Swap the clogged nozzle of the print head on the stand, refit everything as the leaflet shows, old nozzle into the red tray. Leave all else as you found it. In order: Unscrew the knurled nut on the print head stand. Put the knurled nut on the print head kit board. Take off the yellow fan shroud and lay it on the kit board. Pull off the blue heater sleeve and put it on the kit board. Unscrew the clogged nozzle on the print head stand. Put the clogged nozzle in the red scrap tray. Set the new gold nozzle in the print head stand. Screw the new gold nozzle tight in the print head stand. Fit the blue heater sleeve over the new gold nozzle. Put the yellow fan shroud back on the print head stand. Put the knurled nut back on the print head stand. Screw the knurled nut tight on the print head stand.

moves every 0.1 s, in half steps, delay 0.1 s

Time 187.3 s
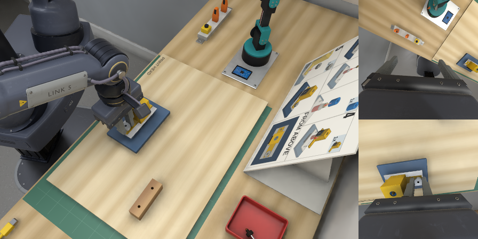C557 R463663348500600500439500421019e412575296 L515614444500600500480500402110e440553468

R497498500500610500500
R499498501500608500500
R499500501500608500500e498478523
R499500501500606500500
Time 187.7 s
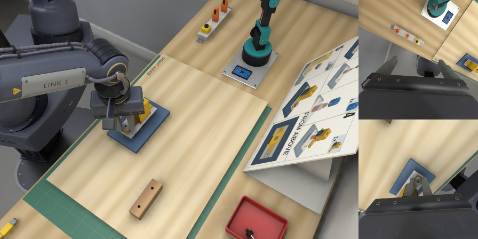C557 R463663348500600500400500499019e411569301 L515614444500600500481500402110e440553468

R499500501500608500500
R497500500500608500500e499482521
R497500500500608500500
R497500500500606500500
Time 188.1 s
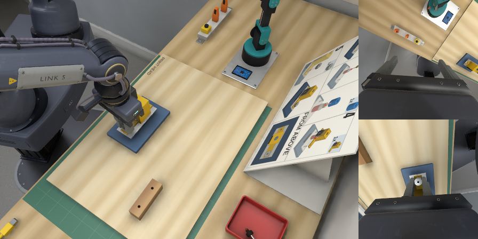C557 R463663348500600500430500571019e410564306 L515614444500600500480500402110e440553468

R497500500500608500500
R499500501500608500500e499488518
R499500501500610500500
R499500501500608500500
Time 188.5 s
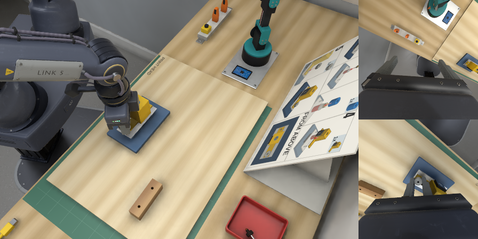C557 R463663348500600500502500600019e409560311 L515614444500600500481500402110e440553468

R499500501500610500500
R499500501500608500500
R497500500500608500500e500492514
R497500500500610500500
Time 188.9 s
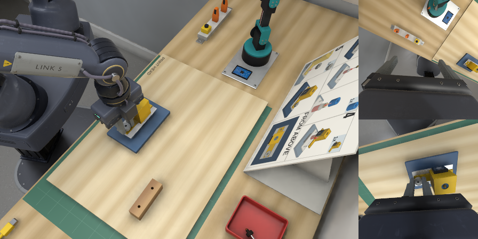C557 R463663348500600500565500576019e409557316 L515614444500600500480500402110e440553468

R497500500500608500500
R497500500500610500500
R497500500500608500500
R499500501500610500500
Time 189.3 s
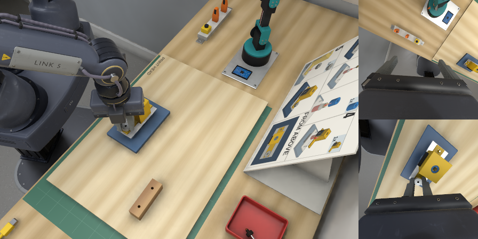C557 R463663348500600500600500495019e409555319 L515614444500600500481500402110e440553468

R499500501500608500500e502494513
R499500501500608500500
R499500501500590500500
R497500500500562500500
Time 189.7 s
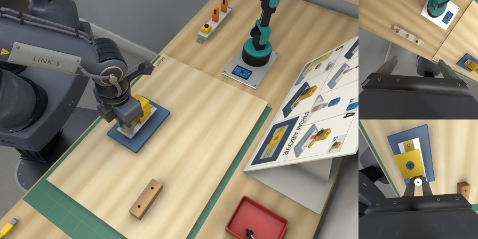C557 R463663348500600500567500426019e409553323 L515614444500600500480500402110e440553468

R497500500500544500500e502486538
R497500500500538500500e502478566
R497500500500538500500e503478578
R497500500500536500500e503482575
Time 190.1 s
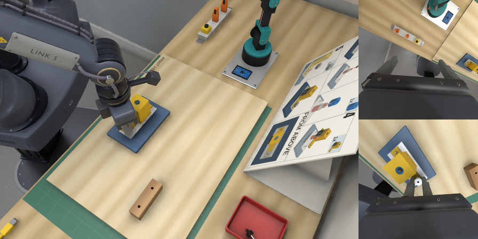C557 R463663348500600500542500409019e409550331 L515614444500600500481500402110e440553468

R497500500500522500500
hold
hold
R497500500500500500515
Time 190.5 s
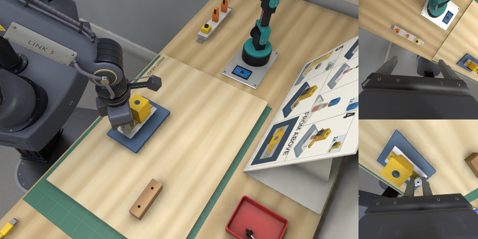C557 R463663348500600500525500403019e409548340 L515614444500600500480500402110e440553468

R497500500500500500508
hold
hold
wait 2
R500498500499492499500e503500508
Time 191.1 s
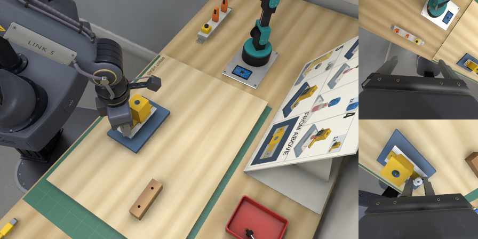C557 R463663348500600500525500403027e409548340 L515614444500600500480500402110e440553468

R500498500499454499500e503500508
R499498501500414500500
R499500499500396500500
R499500499500394500500
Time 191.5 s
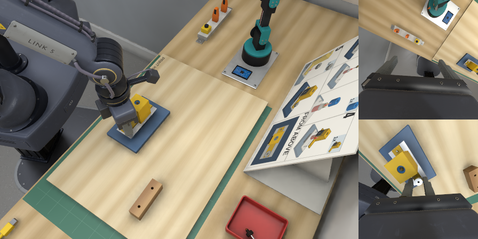C557 R463663348500600500546500411027e409548340 L515614444500600500481500402110e440553468

R497498500500392500500
R499498501500392500500
R499498501500392500500
R500500500500394500500
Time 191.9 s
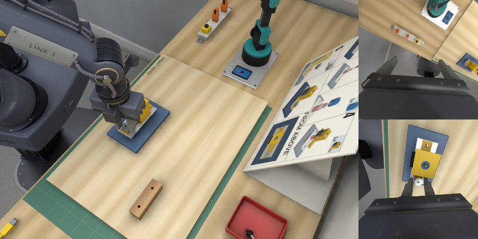C557 R463663348500600500598500481027e409549335 L515614444500600500480500402110e440553468

R499500499500392500500
R499500499500390500500
R497498500500392500500
R497498500500390500500
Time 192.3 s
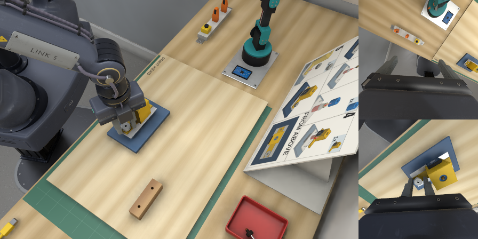C557 R463663348500600500583500556027e409550331 L515614444500600500480500402110e440553468

R497498500500390500500
R500498500500390500500
R499500501500392500500
R497500500500390500500
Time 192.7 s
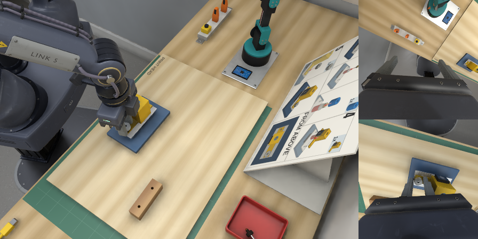C557 R463663348500600500517500598027e408552327 L515614444500600500480500402110e440553468

R497500500500390500500
R499498499500394500500
R500498500500392500500
R499500501500390500500
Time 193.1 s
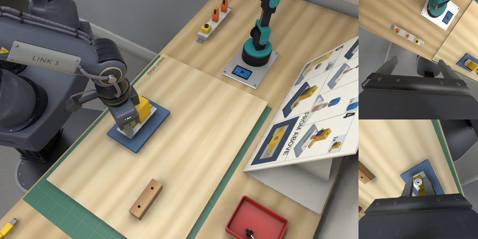C557 R463663348500600500450500586027e409553323 L515614444500600500480500402110e440553468

R497500500500390500500
R497500500500390500500
R497498500500390500500
R500498500499392499500
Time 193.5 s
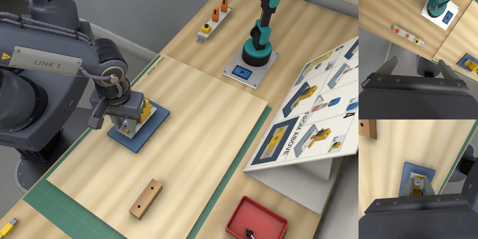C557 R463663348499600500401499514027e409555320 L515614444500600500480500402110e440553468

R500500500499394499500
R497500500500392500500
R497500500500392500500e502516475
R499498501500394500500
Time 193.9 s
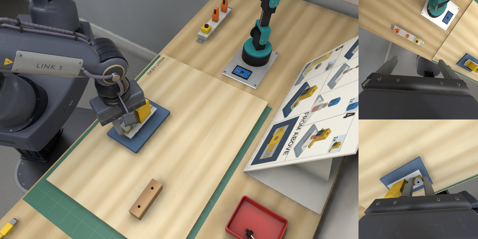C557 R463663348500600499422499438027e409557316 L515614444500600500480500402110e440553468

R500498500500392500500
R500498500500390500500e504520470
R497500500500392500500
R497500500500398500500
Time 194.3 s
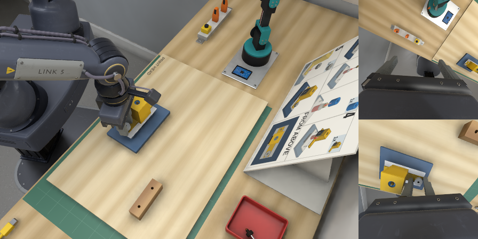C557 R463663348500600499490499401027e410561310 L515614444500600500480500402110e440553468

R497498500500420500500
R499500501501444501500e504518479
R499500501501456501500e512546450
R496500501500458500500e521592415
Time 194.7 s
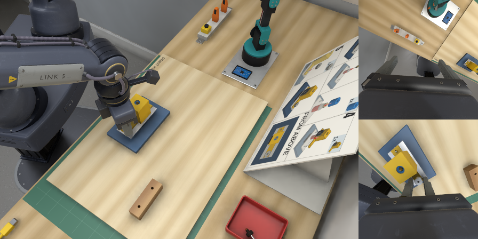C557 R463663348500600500548500412027e410564306 L515614444500600500481500402110e440553468

R497500500500460500500e532642395
R501500499500474500500e530626420
R501498499500490500500
R499498501499498499500
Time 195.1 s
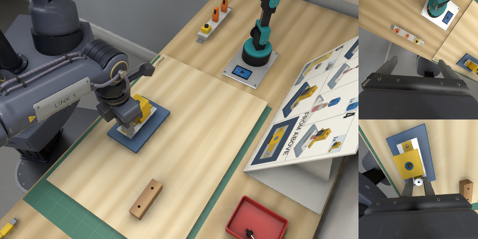C557 R463663348500600500570501428027e415587288 L515614444500600500481500402110e440553468

hold
R499500501500500500474
hold
hold
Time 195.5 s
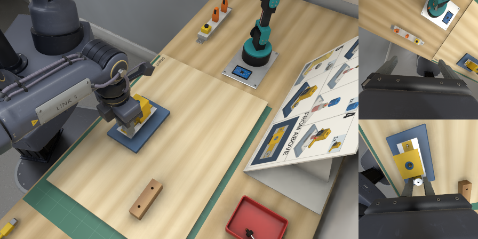C557 R463663348500600500570500429027e416588288 L515614444500600500481500402110e440553468

hold
R497498500500502500500
R497498500500532500500e499496501
R497498500500574500500
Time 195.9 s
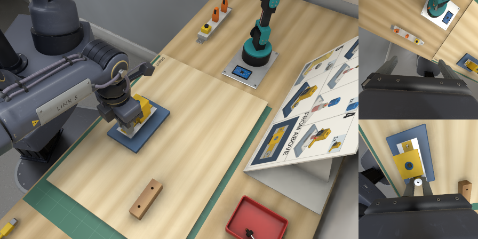C557 R463663348500600500570500429020e416588288 L515614444500600500480500402110e440553468

R497498500500600500500
R497498500500608500500e493468518
R497498500500608500500
R499498501500608500500
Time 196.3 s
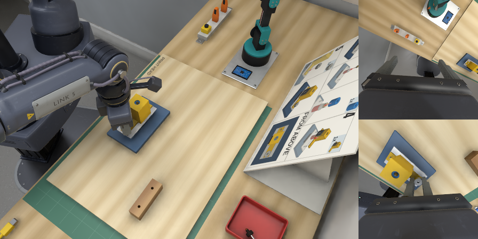C557 R463663348500600500512500401020e414583290 L515614444500600500481500402110e440553468

R499498501500608500500
R499498501500610500500e495470523
R499498501500610500500
R499498501500608500500
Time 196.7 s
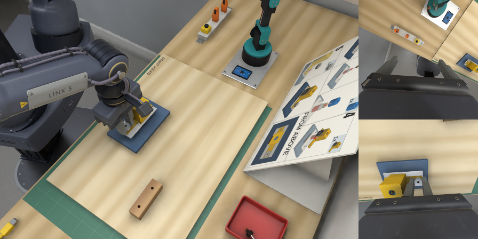C557 R463663348500600500437500422020e413575295 L515614444500600500480500402110e440553468

R499498501500608500500
R499498501500606500500e498478523
R499500501500610500500
R499500501500610500500
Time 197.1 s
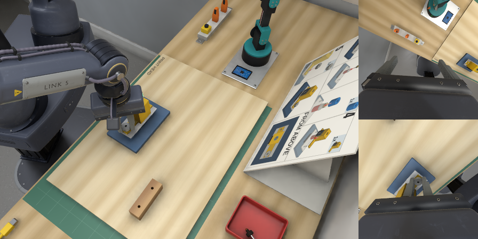C557 R463663348500600500400500490020e411569301 L515614444500600500480500402110e440553468

R499500501500608500500
R499500501500608500500e500484520
R499500501500608500500
R499500501500608500500
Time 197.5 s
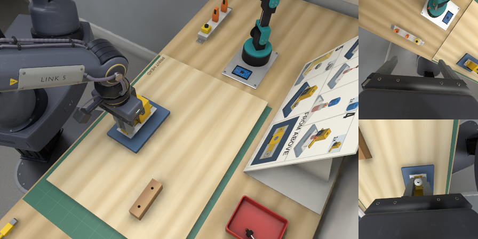C557 R463663348500600500424500565020e410564306 L515614444500600500480500402110e440553468

R499500501500608500500
R499500501500608500500
R499500501500608500500e500490517
R499500501500608500500
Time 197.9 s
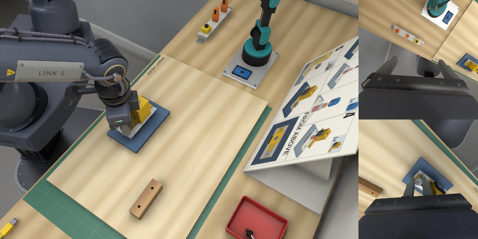C557 R463663348500600500484500599020e410560311 L515614444500600500480500402110e440553468

R499500501500610500500
R499500501500610500500
R499500501500610500500
R497500500500610500500
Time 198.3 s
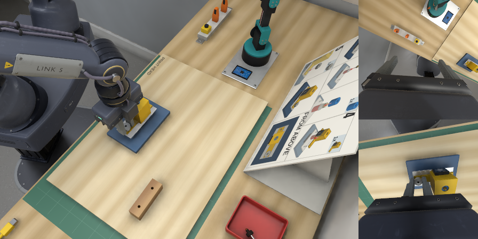C557 R463663348500600500567500574020e409557316 L515614444500600500480500402110e440553468

R497500500500606500500e502492513
R497500500500608500500
R497500500500608500500
R497500500500614500500
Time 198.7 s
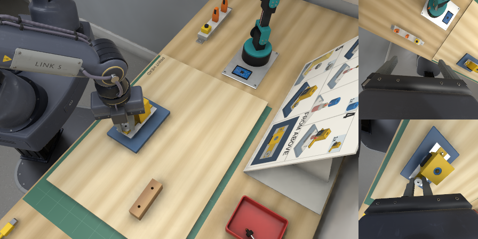C557 R463663348500600500600500505020e409555319 L515614444500600500480500402110e440553468

R499500499500610500500
R497500500500610500500e500496514
R497500500500588500500
R497500500500564500500e502494518
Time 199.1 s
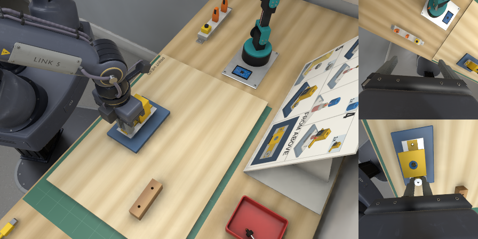C557 R463663348500600500573500432019e409553323 L515614444500600500481500402110e440553468

R499500501500548500500e504482545
R499500501500542500500e505478569
R499500501500540500500e504480579
R499500501500536500500e502486569
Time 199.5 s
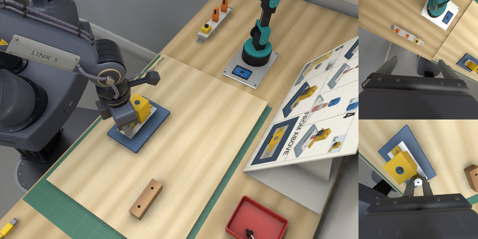C557 R463663348500600500541500409020e409550332 L515614444500600500480500402110e440553468

R497500500499522499500
R497500500
hold
hold
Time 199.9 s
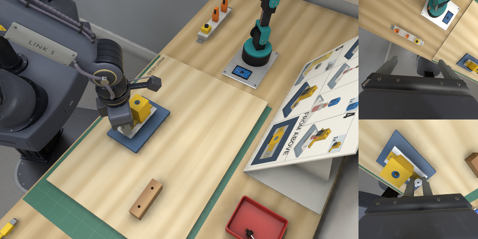C557 R463663348501600500524500403019e409548341 L515614444500600500480500402110e440553468

R497500500500498500514
R497500500500498500509
hold
hold
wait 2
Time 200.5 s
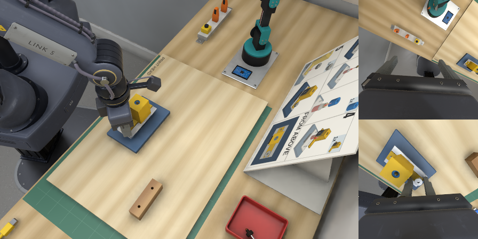C557 R463664348501600500525500403029e409548341 L515614444500600500480500402110e440553468

R500494500
R500482500e492494511
R497464500500500500500e479490516
R497442500e463486512
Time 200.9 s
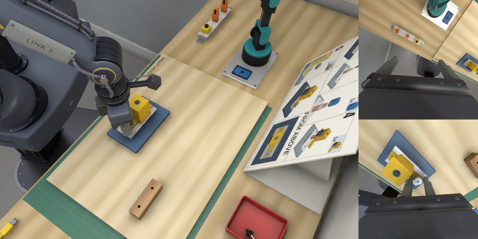C557 R463662348501600500525500403028e408548341 L515614444500600500480500402110e440553468

R499434499e458488501
R500444500e467494493
R499464499
R499482499
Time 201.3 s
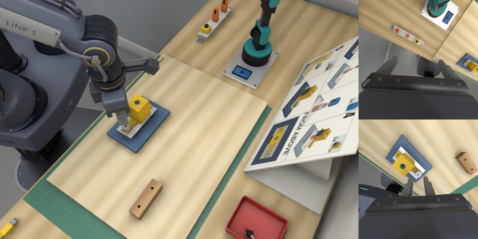C557 R463649348501600500525500403028e400545342 L515614444500600500481500402110e440553468

R497494500
R499498501
hold
R497494500500498500540
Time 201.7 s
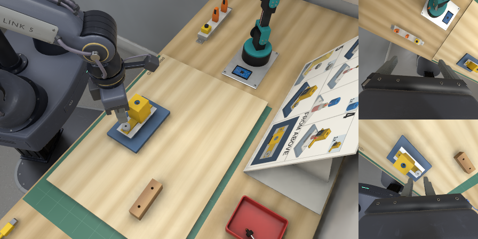C557 R463648348501600500525500403028e398545341 L515614444500600500480500402110e440553468

R497482500500494500540
R494464503500486500540
R489442509500470500540
R475430517500456500540
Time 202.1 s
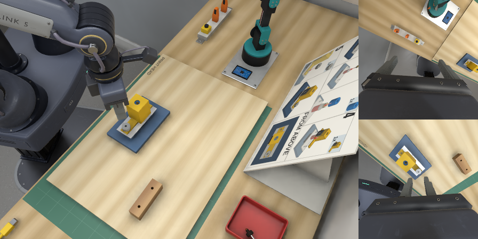C557 R463644348500600500530500405031e396545340 L515614444500600500480500402110e440553468

R450436532500442500540
R433448543500436500540
R426466548499442501536
R433480546499454501500
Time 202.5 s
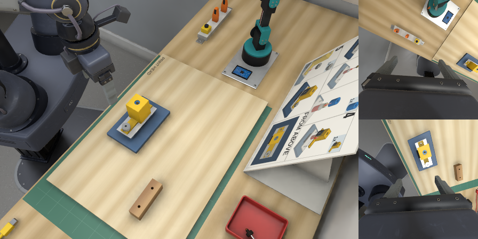C557 R452630355501600500568499427096e383546332 L515614444500600500480500402110e440553468

R448488536500468500500
R466492523501482501500
R483498509
hold
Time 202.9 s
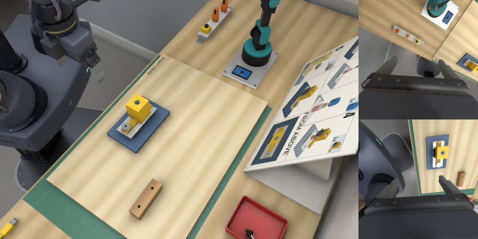C557 R443628362501600500582499442110e376548326 L515614444500600500481500402110e441553468

hold
R499498501
hold
hold
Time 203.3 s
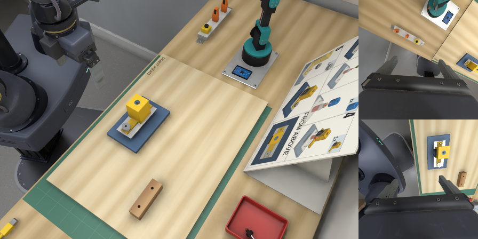C557 R443628362500600500582500442110e376548326 L515614444500600500480500402110e441553468

hold
hold
hold
hold
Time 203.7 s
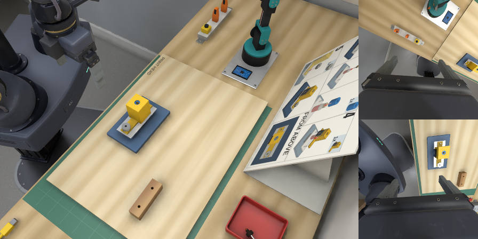C557 R443628362500600500582500442110e376548326 L515614444500600500480500402110e440553468

done
